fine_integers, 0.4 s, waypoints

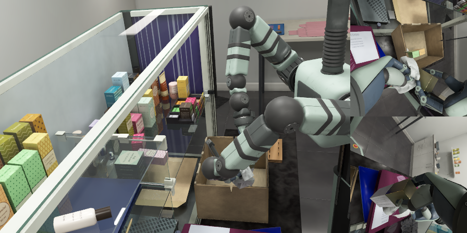R 342 -6 361, 33 6 -94, -38 92 -8, 35, tips 15 13 105, 18 60 106, 3 61 105, -10 50 102. L 380 15 358, -89 -44 -13, -31 36 88, 0, tips 8 -38 103, 18 -40 105, 3 -45 108, -10 -38 102. Base. Camera 702 966 1093, -11 -88 -46, -98 19 -11
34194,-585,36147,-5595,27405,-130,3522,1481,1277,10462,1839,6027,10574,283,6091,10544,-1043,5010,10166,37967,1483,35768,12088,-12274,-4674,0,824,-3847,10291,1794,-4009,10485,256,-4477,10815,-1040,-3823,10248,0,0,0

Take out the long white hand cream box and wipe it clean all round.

34186,-585,36173,-5591,27395,-120,2074,1575,4791,9357,1732,3959,9881,318,4893,10145,-1013,4859,10122,37216,1107,35557,12094,-12282,-4675,0,1597,-6416,8873,1527,-2357,9635,447,-2913,9949,-1038,-3839,10243,1,8,2
